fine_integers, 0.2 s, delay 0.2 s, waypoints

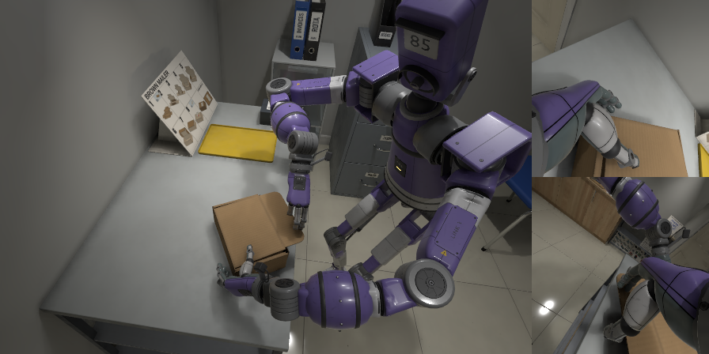R 408 5 104, 3 5 -100, 49 87 6, 70, tips 15 4 124, 23 89 126, 6 90 125, -10 40 66. L 630 55 72, -22 -92 -32, -85 2 53, 85, tips 15 3 124, 21 -97 126, 3 -97 125, -12 -97 121. Base. Camera 740 446 805, -31 -63 -71, -92 39 4
40785,498,10354,7873,30237,859,7013,1499,432,12418,2322,8907,12568,599,8982,12526,-1013,4012,6569,63048,5495,7211,15862,-10921,5051,8489,1455,297,12436,2148,-9697,12573,350,-9686,12523,-1242,-9721,12143,0,0,0

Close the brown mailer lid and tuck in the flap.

40787,509,10380,8066,30230,714,6914,1510,497,12416,2399,8950,12562,607,8892,12541,-1015,4005,6569,62378,5143,5856,15868,-10913,5071,8442,1462,288,12439,2142,-9712,12570,355,-9710,12523,-1236,-9712,12135,22,-26,5
